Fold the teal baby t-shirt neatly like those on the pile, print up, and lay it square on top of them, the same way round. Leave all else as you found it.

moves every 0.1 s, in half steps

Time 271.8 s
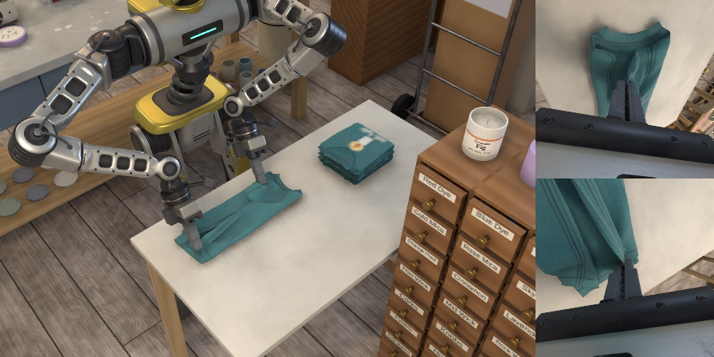C544 R449777484528589463554454430003e373694487 L488774535526584452540446426003e527678560

R493504505500504500500
R494504503500504500500 L498500500
R496504504 L498502500498500498500
R498502502500502500500
L500500500500500500500
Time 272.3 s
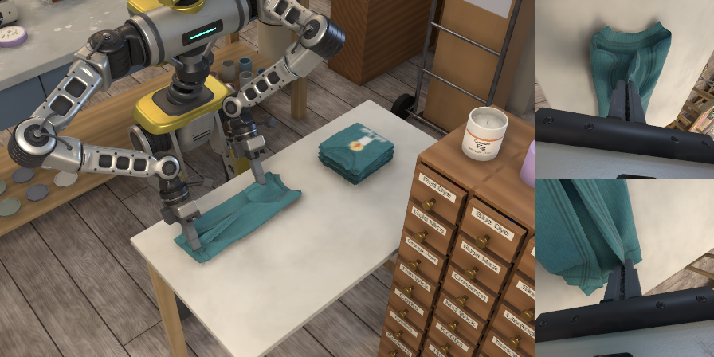C544 R448777484527589462552454428003e372694487 L488774535526583452540445427003e526679559

R500500500
hold
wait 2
R500496498 L502496500
R502490496500498500500 L502494498
R507486495500496500500 L502494496
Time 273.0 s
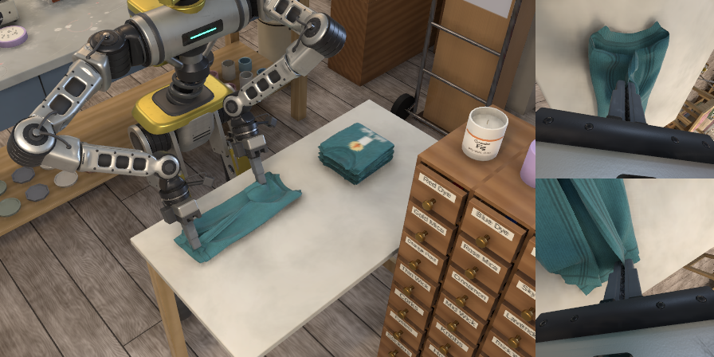C544 R448776484527589463553454429003e372694487 L488773535526584452540445426003e526678560

R509486493500496500500 L503494494
R509488493500496500500 L505494494
R509490491500496500500 L505494494
R509494489500496498500 L504494496
R513498489498494498500 L504494496
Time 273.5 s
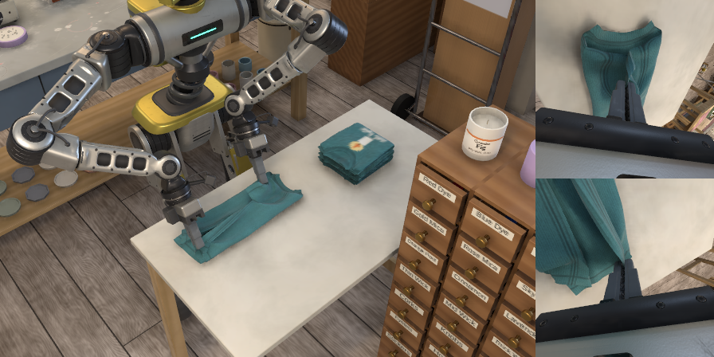C544 R451773482529589464555454431003e372692487 L489772533526584452540445426003e527676560

R513500487498494500500
R514502485498496500500
R511502487498496498500 L500502500
R509502493498494498500 L502502500498500498500
R504504496496496498500 L502502500e492496495
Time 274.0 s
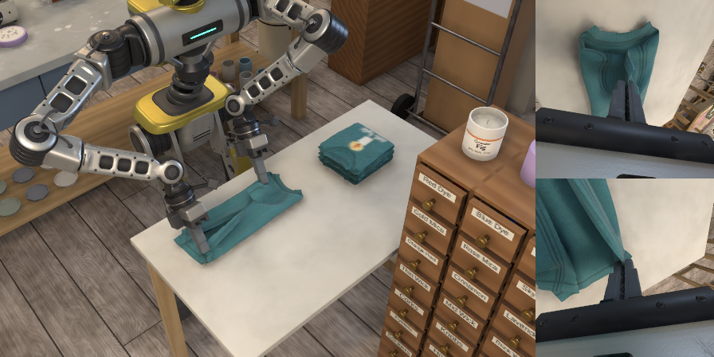C544 R454774479532588464558452434003e374692486 L489771533526583451540445427003e527676560

R502506500494500495500 L500504500
R500506502494500495500 L500504500498500500500
R498506502496500496500 L500504502
R496506502 L500504502
R496506502498500498500 L500504500
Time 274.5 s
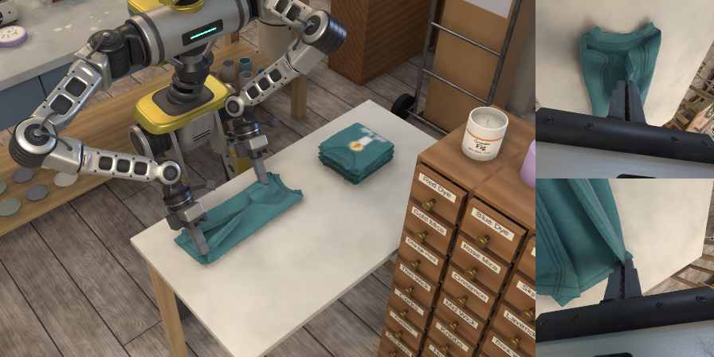C544 R454776479535585461556448436003e373694487 L489773533527583450539444427003e526677560

hold
R498500500498500500500 L500502500
hold
hold
hold
R502498498502500500500 L500496498
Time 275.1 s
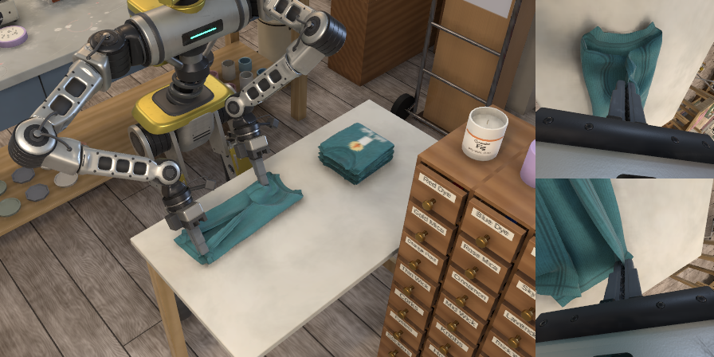C544 R453776479535585460556447437003e372694487 L489773533527583450539444427003e526677560

R502494498504500502500 L502494496502500500500
R504490496504500504500 L504492496502498500500
R506490497506500505500 L507490495502498502500
R506490497505500507500 L507488495504498502500
R506488497507500507500e513484493 L505486492504498502500
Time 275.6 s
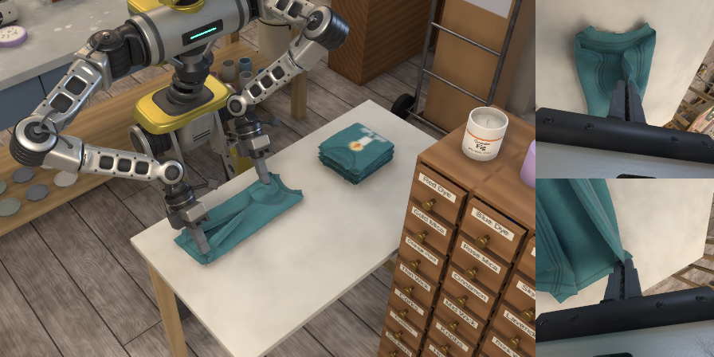C544 R455774478532588464558452434003e374692486 L491771532526584453541446427003e528674561

R505488492507500507500e513482493 L505486490504498502500
R505488492507500507500e511486495 L505488492504498502500
R507488495507500507500e511488495 L507486493504498502500
R507488495507500507500e511488495 L507486495504498502500
R505488494505500507500e513488495 L505486494504498502500
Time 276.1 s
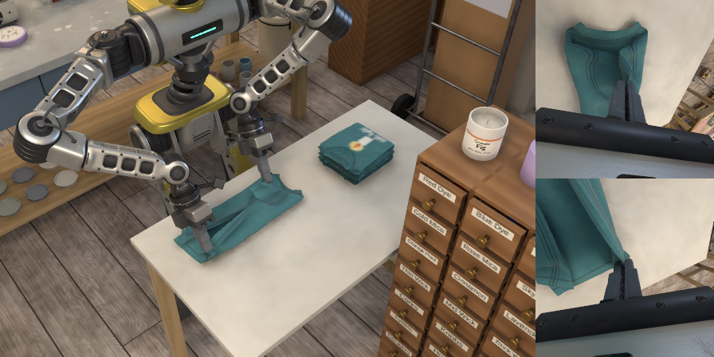C544 R456770477526592471561461431003e377688485 L492767530525587456544450425003e530669563

R505488494506500505500 L503488492504498500500
R504490496506500505500 L503492494504498500500
R504492498 L502494496
R500496500502500502500 L502496498
hold
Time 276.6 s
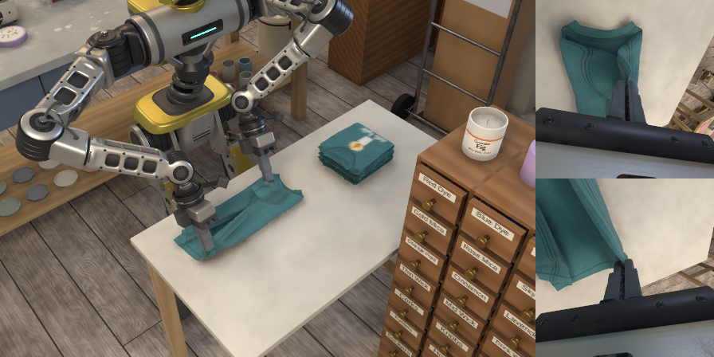C544 R457768476523594474562465430003e379686484 L493765529525588459545452425003e530667564

R500500498
hold
hold
hold
R500502498500500498500 L500502500
R502506496498500498500 L500504500
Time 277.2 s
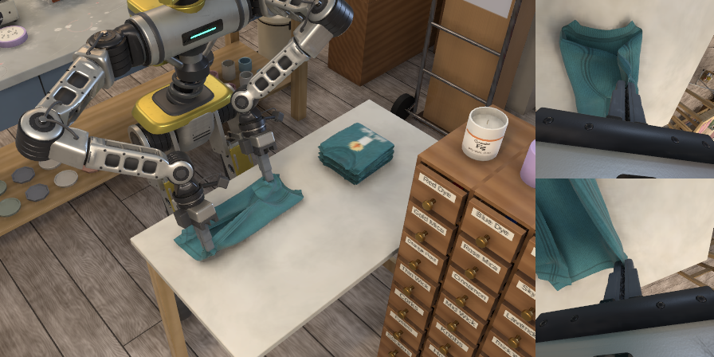C544 R457768476523594474562465430003e379686484 L493765529525588459545452425003e530667564

R503510494496500498500 L500504500498500500500
R502510496496500498500 L500506502
R502510496496500498500 L500506502498502498500
R500510496496500496500 L498506504498502498500
R498512496496500496500 L498508504
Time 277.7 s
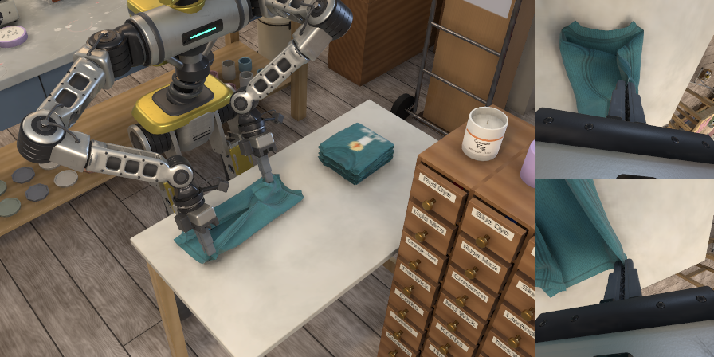C544 R458771474526592471561461431003e379688484 L493766529525587457544450425003e530669563

R498514500494500495500 L500510502496502498500
R496512504492500495500 L500510502
R491508507492500495500 L498508504
R487508511495500493500 L497508506496502498500
R485510513495500493500 L495508506
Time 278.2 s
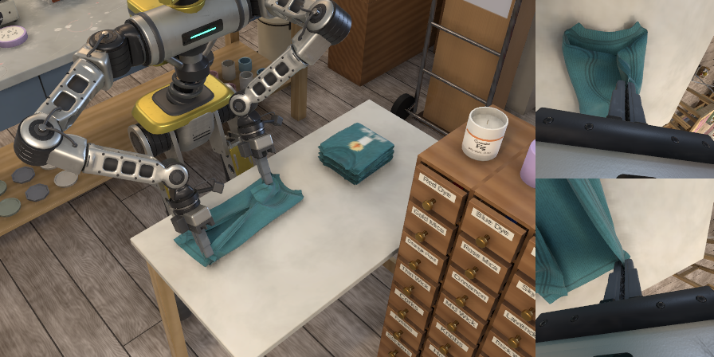C544 R456774476530589466559454434003e376691485 L492769530526585454542447426003e529672562

R486510515494502495500 L495510508
R488508515494502495500 L495510508496502498500
R489508513 L493508507
R489508511498502498500 L491508509
R491506509496502498500 L493508507498500500500
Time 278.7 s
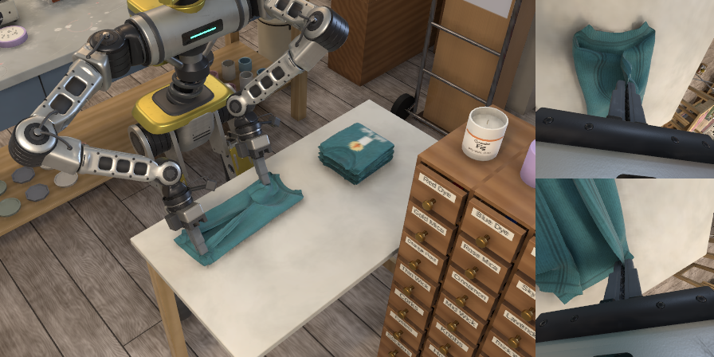C544 R453776479533587462557450435003e373694487 L490771532526584452540445427003e528675561

R493504507 L495508508496502498500
R493504507498500498500 L495508510
R495504506 L495506508
R498502504
hold
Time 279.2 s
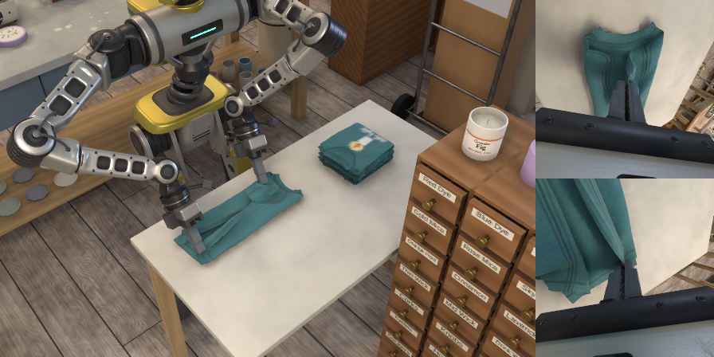C544 R451777481534585460555448435003e371695488 L489773534527583450539444427003e527678560

hold
R500500500500502500514 L500500500500500500515
R500500498500502500506 L500500500500500500507
hold
R500500500
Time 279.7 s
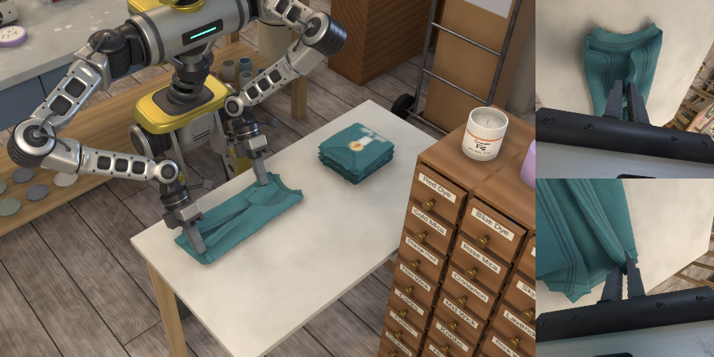C544 R451777481534585460555448435009e371695488 L489773534527583451539444427009e527678560

L500500500500500500497
hold
L500500500500500500506
hold
hold
hold
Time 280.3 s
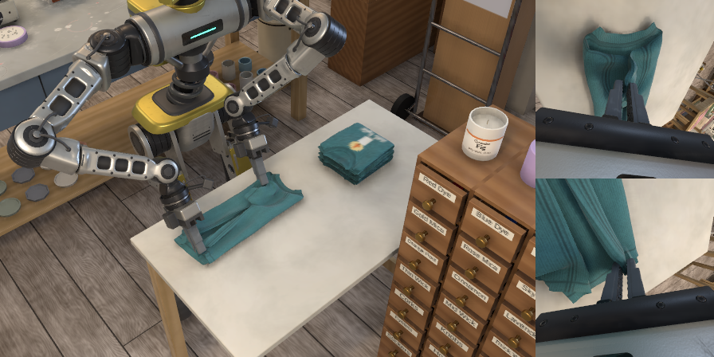C544 R451777481534585460555448435009e371695488 L489773534527583451539444427009e527678560

R500500500500500500507 L500500500500500500507
hold
hold
R498496504 L497498506
R493494509 L493494509
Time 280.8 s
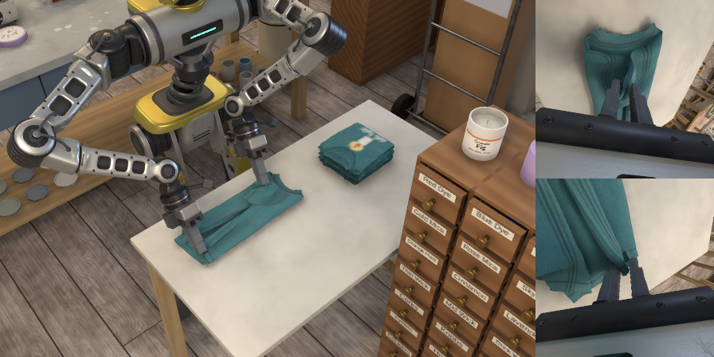C544 R451777482534585460555448435016e371695488 L489773535527583451539444427016e527678560

R491492511 L491492513e492490495
R491490513502498502505 L492490515502500500504
R491486511 L492488515
R491482509502500502500 L493484513502500502500
R491480505504504502500 L493482507504502502500
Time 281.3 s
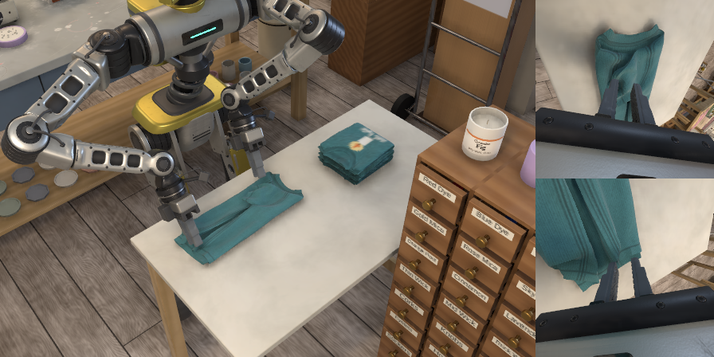C544 R448774484533586461556449435021e368693489 L487770538526583451539445427020e526675559

R493478505508504505500 L494480503506504503500
R494478503511508509500 L494478499510508505500
R492476499515512512503e509476493 L494476499514510505504
R492472497517512512500 L492474497516512506500
R493470493515512510505 L490472495515512508500
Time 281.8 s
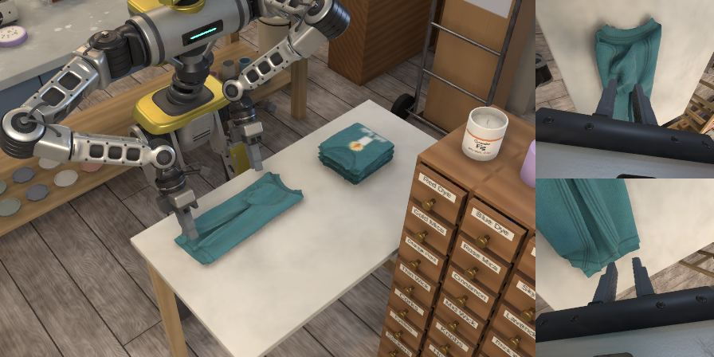C544 R446767485524592468554460426024e368688488 L485764539520588458536453420024e529667563

R495470491513512509500 L491472493513510507500
R497472488513510509500 L491476493512510505504
R499476488511508507500 L493480493510508503500
R499480490507506507500 L497482494508506503500e499476510
R501488494504504504500
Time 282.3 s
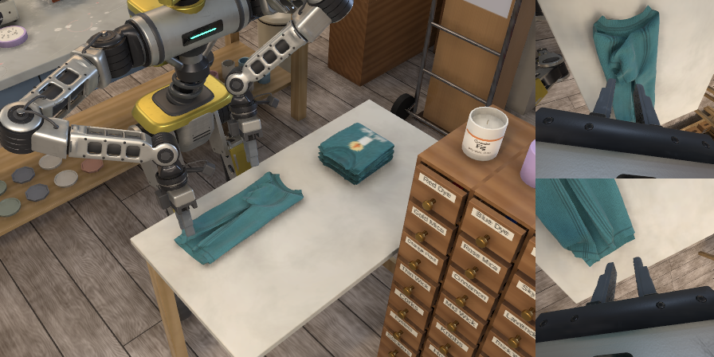C544 R445759482513597478549475417027e370684488 L483757537512594467530465411028e530659567

hold
L500500500
hold
B500500499
B500500491
B500500476
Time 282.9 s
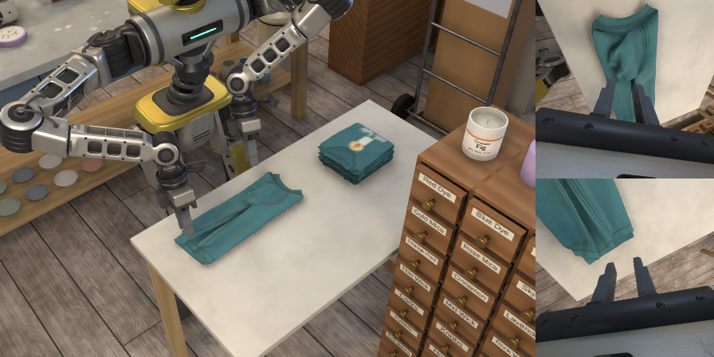C544 R444759482512597478548475416027e369684488 L482756536511594467529465411028e530658567

R498500500 L498500500 B500500460
B500500447
B500500439
B500500434
B500500434
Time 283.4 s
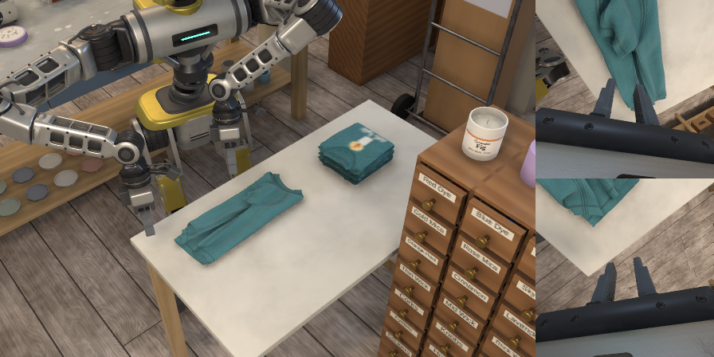C544 R420759483507597476529475408027e347684505 L468756528504594466510465407028e521658548

R498500500 L500500500500502500500 B500500440
B500500449
R502500500 B500500462
B500500478
hold
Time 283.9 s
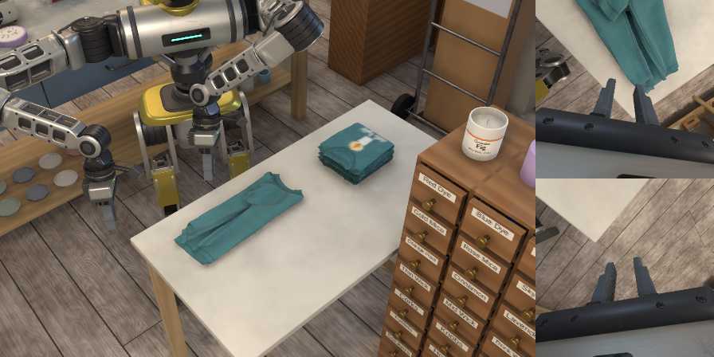C544 R400759488503597475513475404027e332684522 L455756524498594466494465406028e511658535

R502500500 L502500500500498500500
hold
hold
hold
R513500489502504500505 L500500496502506498500
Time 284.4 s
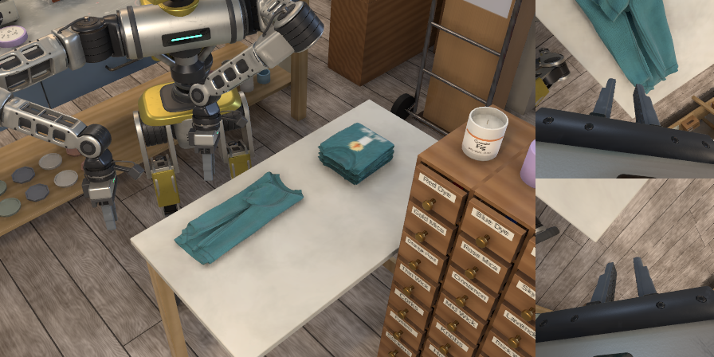C544 R400759488503597475513475404027e333684522 L455756524498594466494465406028e511658535

R528502481504510500503 L499502494504512496505
R537502476504512500500 L499502492507514495500
R541500474506514501500 L497502492509514493500
R543502472506516501500 L497502490509516493500
R543506468506516501503 L497504488509520493500
